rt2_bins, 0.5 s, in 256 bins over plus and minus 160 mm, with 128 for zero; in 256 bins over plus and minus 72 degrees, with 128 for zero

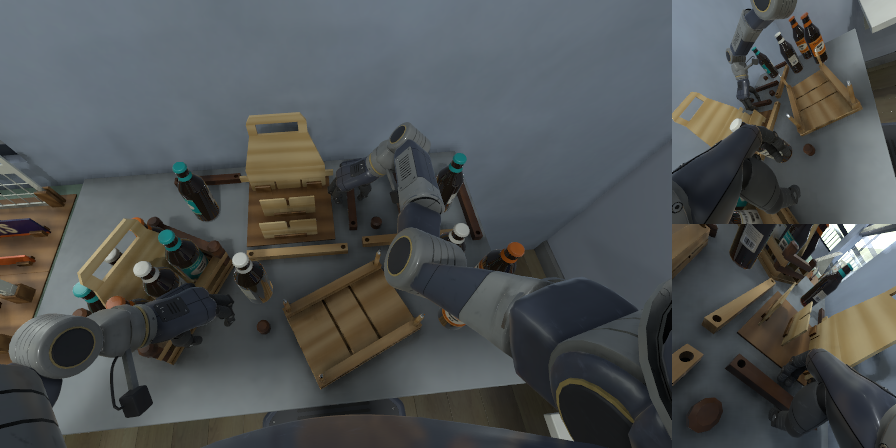R 583 -92 19, 14 -1 -99, 5 100 0, 38, tips 15 20 124, 23 73 126, 6 73 125, -10 40 66, -22 39 59. L 250 203 132, -1 0 -100, -58 81 0, 41, tips 15 -19 124, 24 -75 125, 6 -74 125, -10 -40 66, -21 -39 59. Base. Head -6 60. Camera 99 -5 735, 49 -5 -87, -10 -99 0

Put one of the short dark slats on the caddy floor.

0 128 127 127 128 128 128 183 128 132 128 128 123 128 128 124 128 128 128 128 128 128 128 128 128 128 128 128 128 146 128 128 128 128 128 128 128 128 128 128 128 128 128 128 128 128 128 128 128 128
